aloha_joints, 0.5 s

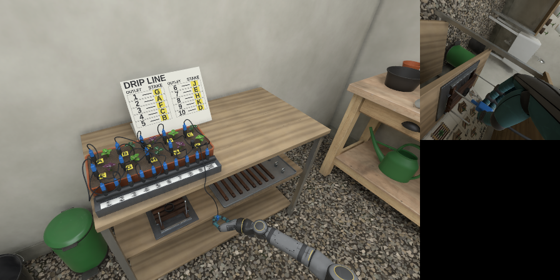R joints 55 108 82 77 -31 19 -159, 678 39 591, 94 9 -32, -11 99 -3, 8, tips 13 28 104, 17 49 105, 4 49 106. Torso joints 303. Base. Camera 152 310 1544, 71 -31 -63, -40 -92 0
[0.958, 1.881, 1.422, 1.348, -0.541, 0.331, -2.779, 0.10, 0.013, 0.028, 0.104, 0.017, 0.049, 0.105, 0.004, 0.049, 0.106, 0.303, 0.000, 0.000, 0.000]

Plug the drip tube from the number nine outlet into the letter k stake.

[0.969, 1.716, 1.383, 1.483, -0.510, 0.205, -2.636, 0.00, 0.014, 0.043, 0.099, 0.016, 0.038, 0.101, 0.004, 0.043, 0.103, 0.303, 0.000, 0.000, 0.000]
